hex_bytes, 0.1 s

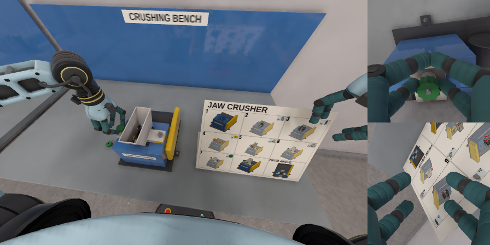R 355 236 173, 1 100 0, -42 0 91, 36, tips 19 -26 131, 19 26 131, -19 26 131, -19 -26 131. L -255 372 265, 0 100 0, 26 0 96, 0, tips 19 6 125, 19 -3 124, -19 -18 130, -19 19 130. Camera 550, 0 80 61, 100 0 0

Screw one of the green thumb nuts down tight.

800800800800800800AB98008008008008008008008008008008008007F280D8007E07F68C7FFF800800800800800800800800800800800800
